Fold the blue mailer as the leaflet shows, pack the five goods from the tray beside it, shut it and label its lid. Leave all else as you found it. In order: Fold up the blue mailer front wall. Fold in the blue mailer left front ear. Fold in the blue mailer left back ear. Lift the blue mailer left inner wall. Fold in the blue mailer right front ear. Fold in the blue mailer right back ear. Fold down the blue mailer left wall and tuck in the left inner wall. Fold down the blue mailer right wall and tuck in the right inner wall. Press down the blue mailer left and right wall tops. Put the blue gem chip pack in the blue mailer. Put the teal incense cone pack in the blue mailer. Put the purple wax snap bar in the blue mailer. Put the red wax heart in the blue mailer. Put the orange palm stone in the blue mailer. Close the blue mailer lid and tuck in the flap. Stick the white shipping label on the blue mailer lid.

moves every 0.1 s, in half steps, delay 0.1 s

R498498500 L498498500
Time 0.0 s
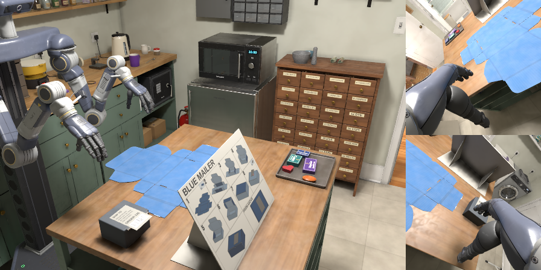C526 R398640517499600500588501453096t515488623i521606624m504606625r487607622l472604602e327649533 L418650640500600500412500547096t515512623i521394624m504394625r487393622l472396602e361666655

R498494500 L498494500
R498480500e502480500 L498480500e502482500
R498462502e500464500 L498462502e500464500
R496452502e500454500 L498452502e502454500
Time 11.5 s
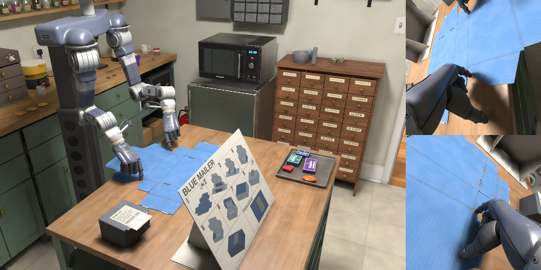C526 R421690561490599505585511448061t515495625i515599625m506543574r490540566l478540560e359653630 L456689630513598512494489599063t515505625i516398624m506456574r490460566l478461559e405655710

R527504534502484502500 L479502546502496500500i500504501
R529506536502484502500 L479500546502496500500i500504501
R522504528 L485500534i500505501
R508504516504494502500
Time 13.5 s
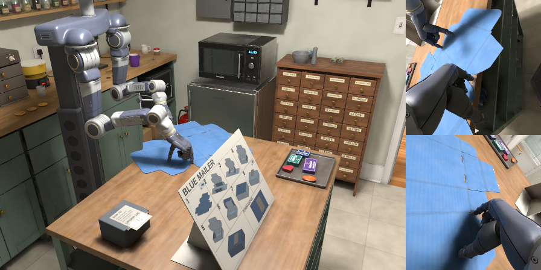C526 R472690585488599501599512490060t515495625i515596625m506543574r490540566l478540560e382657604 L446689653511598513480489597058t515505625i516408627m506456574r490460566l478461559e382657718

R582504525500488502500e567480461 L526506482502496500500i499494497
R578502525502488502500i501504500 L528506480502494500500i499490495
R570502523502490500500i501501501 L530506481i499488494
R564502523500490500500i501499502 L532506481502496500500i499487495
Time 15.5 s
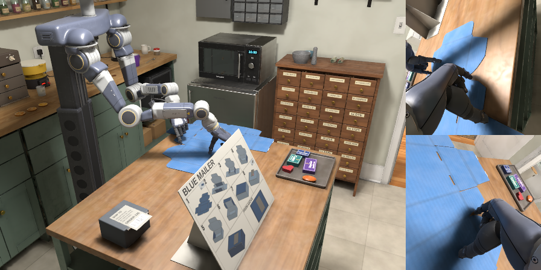C526 R515690600488599498599512511061t515495625i515598626m506543574r490540566l478540560e419640594 L464689642510598515473488596061t515505625i515402625m506456574r490460566l478461559e403656712

hold
hold
R502502502 L506502508
R506502500 L512502514
R506504500 L516502516
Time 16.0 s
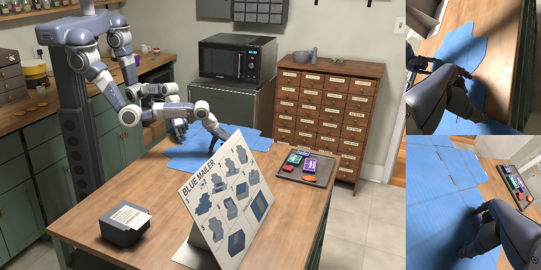C526 R516690600488599498599512511061t515495625i515598625m506543574r490540566l478540560e419640594 L465689642510598515474488596061t515505625i515402625m506456574r490460566l478461559e403656712

R506502500 L516500514
R506490496 L508490506
R508476490i499502500 L498476498
R512454486i499500500 L488456496i500499500
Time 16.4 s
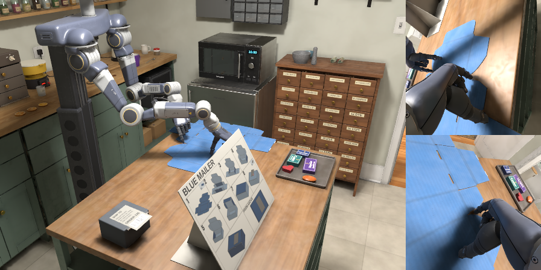C526 R517689599488599498599512511061t515495625i516600625m506543574r490540566l478540560e421638594 L467689644509598515473488596061t515505625i515403626m506456574r490460566l478461559e404656712

R512444486i499498501 L482448498
R506460492i500498500 L486464500
hold
hold
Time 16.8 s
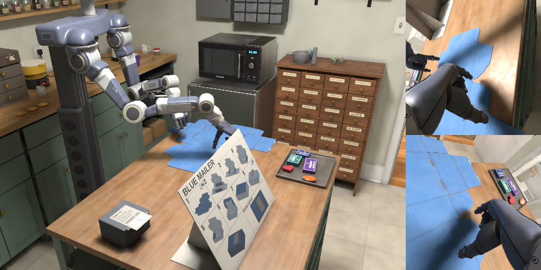C526 R520680597488599498599512511061t515495625i515599626m506543574r490540566l478540560e424635593 L465680644510598515473488596061t515505625i515402626m506456574r490460566l478461559e405655712

L500500500
hold
hold
hold
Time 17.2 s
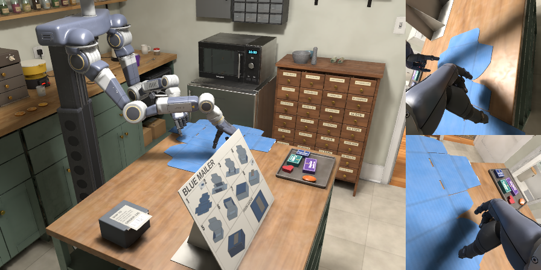C526 R520680596487599498599513511061t515495625i515598625m506543574r490540566l478540560e424635593 L465680643510598515473488596061t515505625i515402626m506456574r490460566l478461559e406655711

R496496502 L496498500
hold
hold
hold
R498490496514506498500t500504500i500495500 L478482524492486498500t500492500i500508500
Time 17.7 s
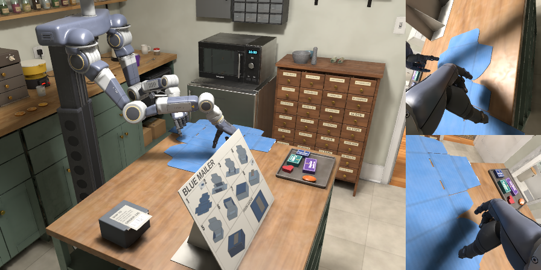C526 R520680597487599498599513511061t515495625i515598625m506543574r490540566l478540560e424635593 L465680643510598515473488596061t515505625i515402626m506456574r490460566l478461559e406655711

R500480490526512494500 L457468545484474498500t500489500i500511500
R500474486530514493500t500504500 L449468555480468498500t500490500i500510500
R502474488532514495500t500502500i500496500 L451478553480468498500t500491500i500510500
R504478488532514495500t500510501i500489501m500500498r500500498l501500498 L455490551480470498500t500490500i500511500
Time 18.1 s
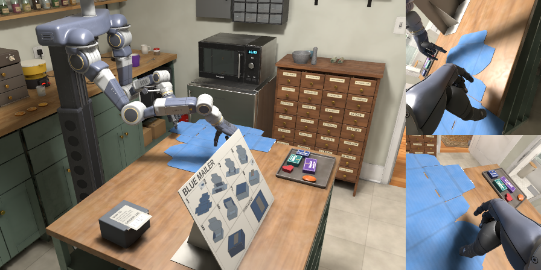C526 R521675595492598521600507503053t515500625i515593625m506543574r490540566l478540560e423635591 L455674653509600503453502588043t515494625i515414626m506456574r490460566l478461559e386657717

R506484488530514495500t500501500i500501500m500500501r500500501l501499500 L455498549482470498500t500490500i500510500
R504488490530514495500m500500501r500500501 L455504549482470500500t500491500i500511500
R502490488532514495500 L455508549480470500500t500491500i500513500
R500494488532514495500i500502500 L453510551480468498500t500491500i500513500
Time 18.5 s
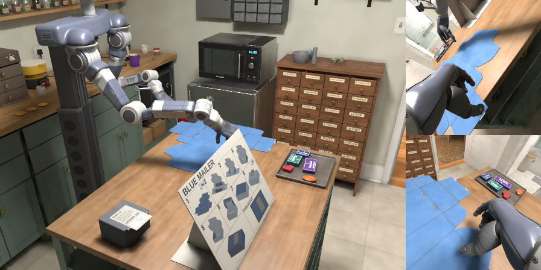C526 R523673593498591541600504495051t515502625i515592625m506543574r490540566l479539559e423635590 L447674662510599492436513576027t515484625i515426626m506456574r490460566l478461559e366654721

R502498488530514495500 L449510551482470498500t500490500i500512500
R502500488530514495500 L447510553482470498500t500488499
R504498488530514495500 L453510551482472498500t500496499i500506499
R504498490530514495500 L471508534488482498500t501483495i503518493m500500498r500500498l501499499
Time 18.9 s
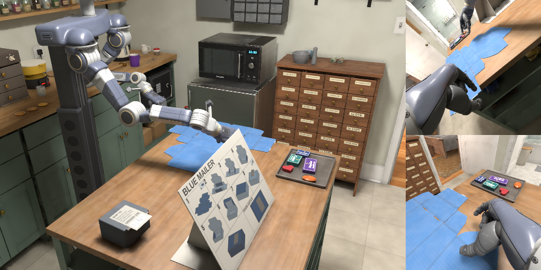C526 R524672591507579561599502485052t515501625i515593626m506543575r490540566l479539560e422636590 L436676673515597481421523557008t515471625i515440626m506456574r490460566l478461559e339638724

R502498490530514495500 L490504512t500497500i500500499m500500501r500500501l501500500
R502502490532514495500 Li499496501m500500501r500500501
R502502490532514495500 Lt500505501i499493502m500500501r500500501l500500501
R502500492530514495500 Lt501488496i502512496m500500498r500500498l500500499
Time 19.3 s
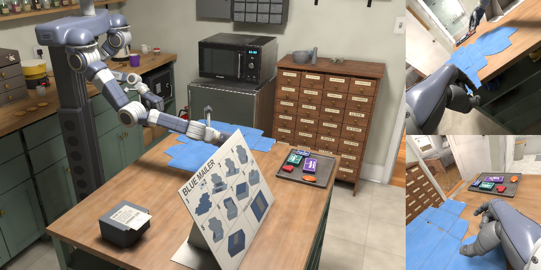C526 R525672590517562576597503476052t515501625i515593626m506543575r490540566l479539560e421636590 L434677676517596478418526552002t515466624i516443625m506456575r490460566l479461559e333631727

R500498494530514495500 Lt500499501i500498501m500500499r500500499l500500501
R502500494530514495500 Lt501492498i501505498m500500499r500500499l500500499
R502502494528514494500 Lt500505502i499492502m500500501r500500501l500500501
R502500496518510498500
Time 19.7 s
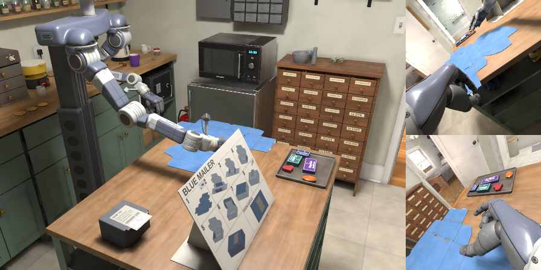C526 R526671588528542586594506466052t515501625i515593626m506543575r490540566l479539560e421637590 L434677675517596478418526552000t516461623i517447624m506456573r490460565l479461559e333631727

hold
hold
hold
B500503498
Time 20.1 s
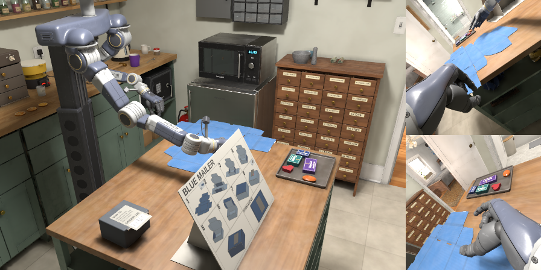C526 R527671588531538587593508464052t515501625i515593626m506543575r490540566l479539560e421637590 L434677675517596478418526552002t515466624i516441625m506456574r490460566l478461560e333631727

B502511492
B504523484
B506535476
B508545469
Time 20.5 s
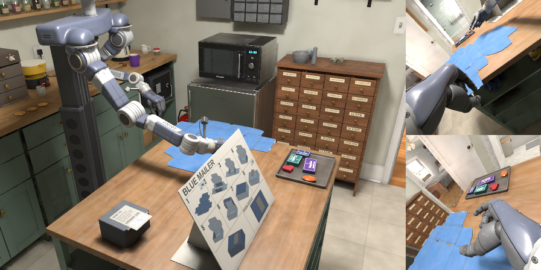C526 R526671588534537586592508461052t515501625i515593626m506543575r490540566l479539560e421637594 L436677678516596478420526555002t515466624i516441625m506456574r490460566l478461560e336631732

B510553463
B512559458
B512562456
B512562456
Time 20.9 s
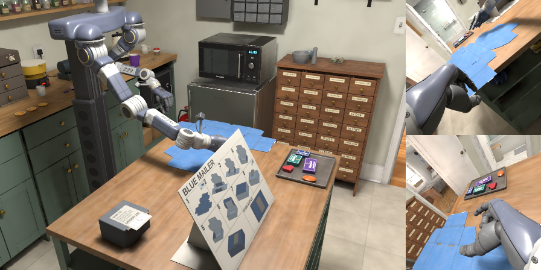C526 R524671593543538582587508451052t515501625i515593626m506543575r490540566l479539560e420637609 L446677694514596476427526563002t515466624i516441625m506456574r490460566l478461560e351631756

R498498500 B512560458
R498496500500500498500 B511556460
B510549465
B508540471
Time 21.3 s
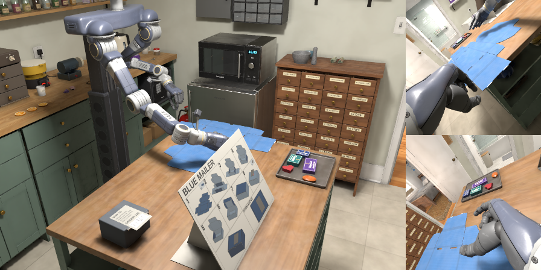C526 R523671599554538575579507439052t515501625i515593626m506543575r490540566l479539560e422637630 L460677709510596474437526573002t515466624i516441625m506456574r490460566l478461560e377631786

B505530479
B503519487
B501508494
B500503495
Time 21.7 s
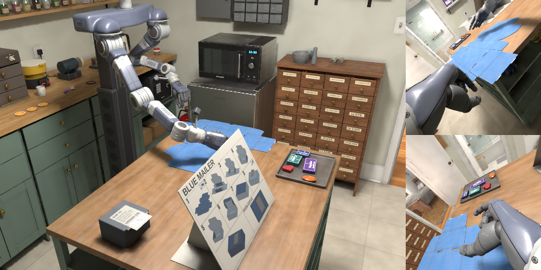C526 R523671600558538572576507436052t515501625i515593626m506543575r490540566l479539560e424637636 L465677713509596474440526576002t515466624i516441625m506456574r490460566l478461560e384631794

R494500498 B500504491
B500509484
B500514477
B500518470
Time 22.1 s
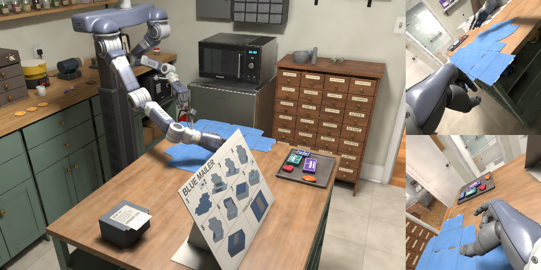C526 R519671597560537570574507433052t515501625i515593626m506543575r490540566l479539560e422637638 L464677712508596474443526578002t515466624i516441625m506456574r490460566l478461560e387631796

B501521464
B501524458
B501527452
B502531447
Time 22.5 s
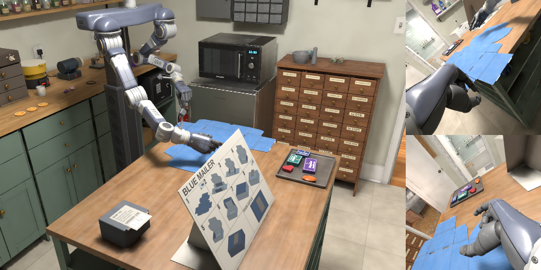C526 R508671592568537563565507425052t515501625i515593626m506543575r490540566l479539560e417637643 L467677712505596473452526584002t515466624i516441625m506456574r490460566l478461560e399631804

B502534442
B502536437
B502538433
B503541429
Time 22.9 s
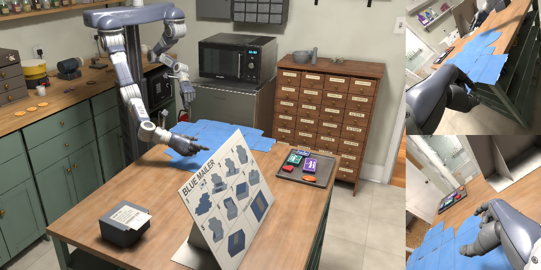C526 R490671586578537549551507414052t515501625i515593626m506543575r490540566l479539560e409637652 L472677712500596473468526591002t515466624i516441625m506456574r490460566l478461560e421631814

B503543425
B503544422
B503545420
B504547419
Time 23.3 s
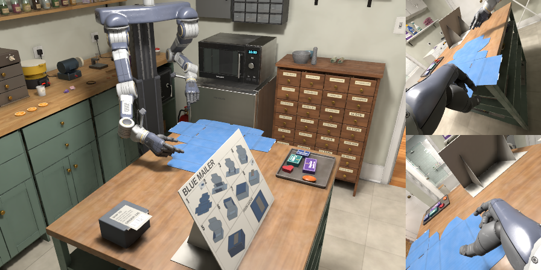C526 R465671583588537530530507405052t515501625i515593626m506543575r490540566l479539560e402637665 L476677709494596473490526596002t515466624i516441625m506456574r490460566l478461560e450631820

B504548417
B504548416
B504548416
B504548416
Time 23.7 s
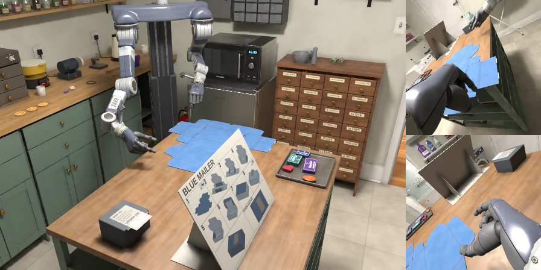C526 R438671586592537507505507400052t515501625i515593626m506543575r490540566l479539560e398637682 L481677706487596476515526595002t515466624i516441625m506456574r490460566l478461560e483631820

B503547417
B503547419
B503546420
B503545422
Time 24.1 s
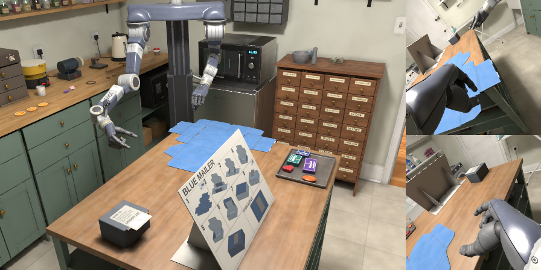C526 R413671596591537483479507402052t515501625i515593626m506543575r490540566l479539560e398637699 L485677702481596480538526589002t515466624i516441625m506456574r490460566l478461560e515631811

B503543425
B503541429
B503538433
B502536437
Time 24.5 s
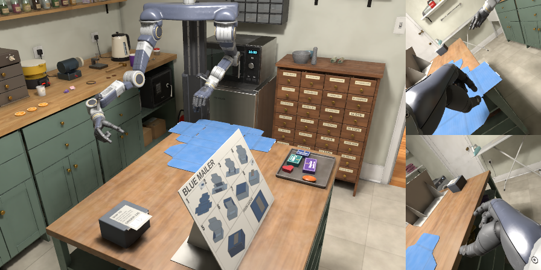C526 R394671610585537463458507410052t515501625i515593626m506543575r490540566l479539560e402637714 L487677697477596485557526578002t515466624i516441625m506456574r490460566l478461560e542631797

B502534441
B501531446
B501527452
B501524458
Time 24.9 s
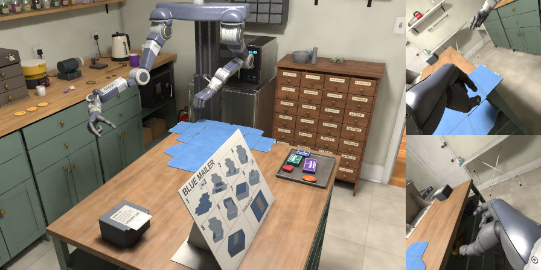C526 R380671625577538448442507419052t515501625i515593626m506543575r490540566l479539560e409637727 L488677692475596489571526566002t515466624i516441625m506456574r490460566l478461560e563631778

B501521464
B501518469
B500514476
B500510483
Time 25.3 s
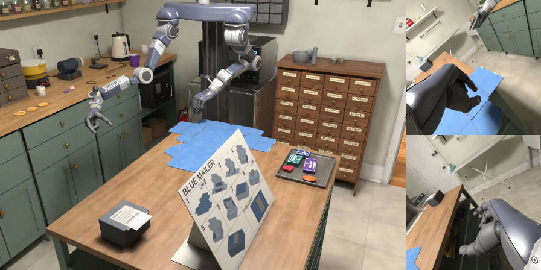C526 R375671633572537441435507425052t515501625i515593626m506543575r490540566l479539560e412637731 L488677690474596492576526559002t515466624i516441625m506456574r490460566l478461560e570631769

B500506489
B500503495
B499507500
B499519501
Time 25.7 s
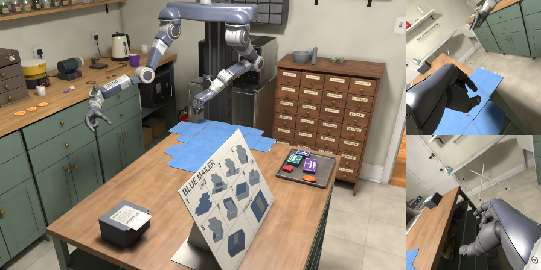C526 R373671636570537439433507427052t515501625i515593626m506543575r490540566l479539560e414637733 L488677690474596492578526557002t515466624i516441625m506456574r490460566l478461560e573631765

B498533500
B497545500
B496554501
B496559501
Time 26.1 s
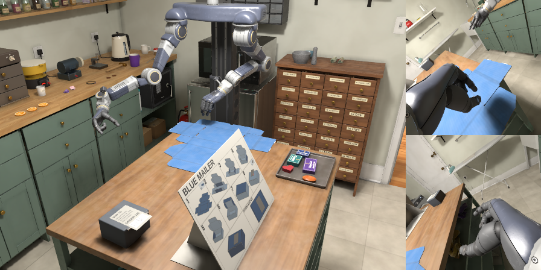C526 R387671629570537439433507426052t515501625i515593626m506543575r490540566l479539560e426637728 L502677683474596492578526557002t515466624i516441625m506456574r490460566l478461560e585631760

B496560501
B496558501
B496553501
B497545501
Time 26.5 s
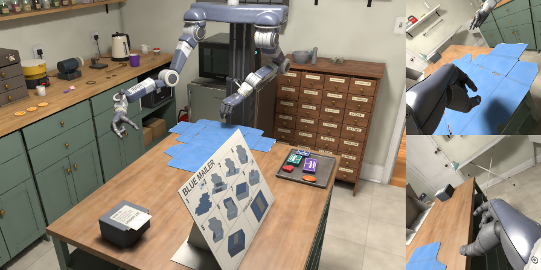C526 R412671617570538440433507426052t515501625i515593626m506543575r490540566l479539560e449637716 L527677671474596492578526557002t515466624i516441625m506456574r490460566l478461560e608631749

B498534501
B499521500
hold
hold
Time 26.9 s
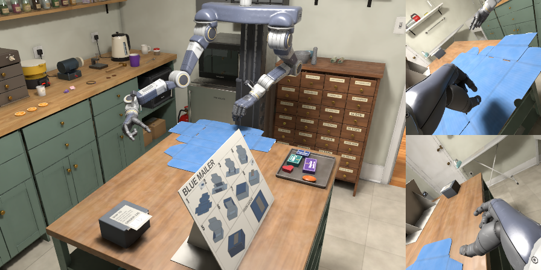C526 R424671611570538440433507426052t515501625i515593626m506543575r490540566l479539560e464637709 L539677665473596492577526558002t515466624i516441625m506456574r490460566l478461560e622631742

hold
hold
hold
hold
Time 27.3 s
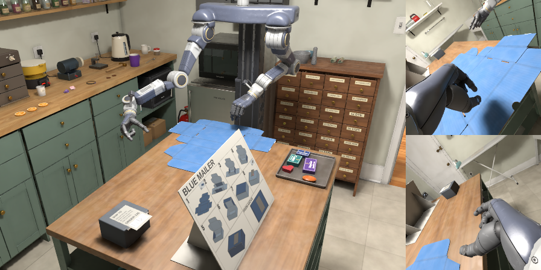C526 R422671612570537440433507426052t515501625i515593626m506543575r490540566l479539560e463637709 L537677666474596492578526557002t515466624i516441625m506456574r490460566l478461560e622631742

hold
hold
hold
R522522510500498500500 L520526518500496500500
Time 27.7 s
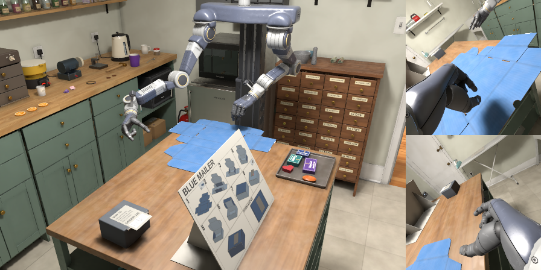C526 R423671611570537440433507426052t515501625i515593626m506543575r490540566l479539560e463637709 L538677666474596492578526557002t515466624i516441625m506456574r490460566l478461560e622631742

R546542515500496500500 L539552533500494500500
R554544511500494500500 L535560531
R548536503 L520556518498498500500
R542534491 L508544508
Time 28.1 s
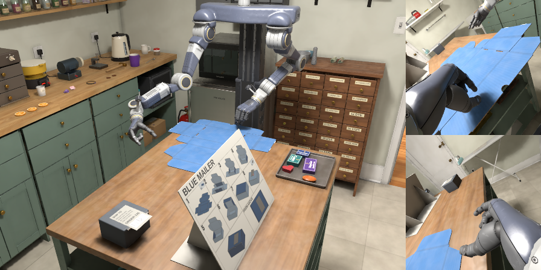C526 R431679614572538442435507424052t515501625i515593626m506543575r490540566l479539560e468641711 L544687671474596491576526560002t515466624i516441625m506456574r490460566l478461560e629625743

R534530485 L502532502
R520516490 L500528502t499501500
R510504496 L500526504
R522498490 L502516504
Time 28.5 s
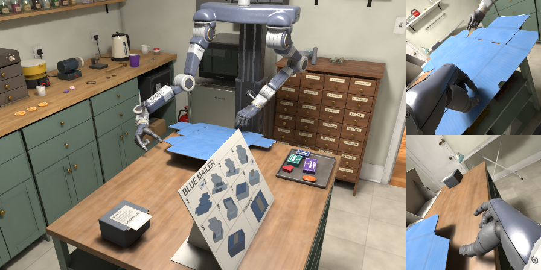C526 R438684611572538442435507424052t515501625i515593626m506543575r490540566l479539560e471642711 L544695672474596491576526560002t515466624i516441625m506456574r490460566l478461560e631627740

R542498483
R550498479
R550498479
R550496479
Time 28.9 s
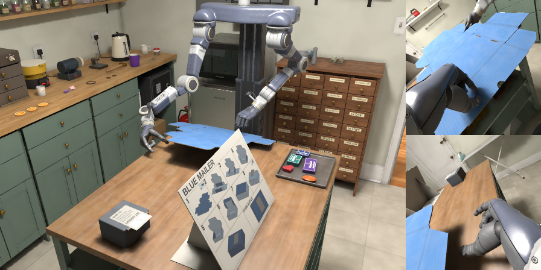C526 R447684606572538442435507424052t515501625i515593626m506543575r490540566l479539560e477645711 L544696672474596491576526560003t515466624i516441625m506456574r490460566l478461560e631627740

R552496479
R554496477 Li499500501
R550498479
R532498489
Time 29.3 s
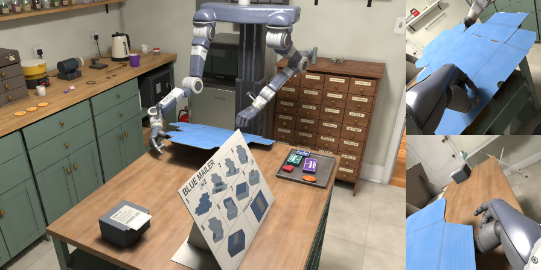C526 R458684601572538442435507424052t515501625i515593626m506543575r490540566l479539560e483647711 L544696672474596491576526560003t515466624i516441626m506456574r490460566l478461560e631627740

Li499499500
hold
L500500502
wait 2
R500498500 L500502502i499498500
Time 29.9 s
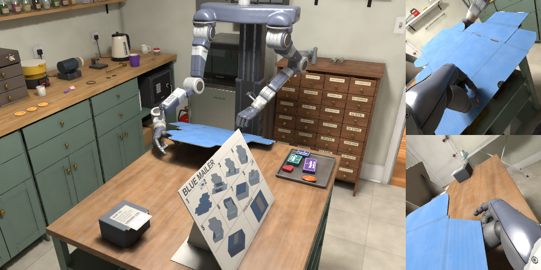C526 R460684601572538442435507424052t515501625i515593626m506543575r490540566l479539560e484647712 L544696672474596491576526560003t515466624i516441626m506456574r490460566l478461560e631627740

hold
hold
R500500502
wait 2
R500498502 L504474496494504504500
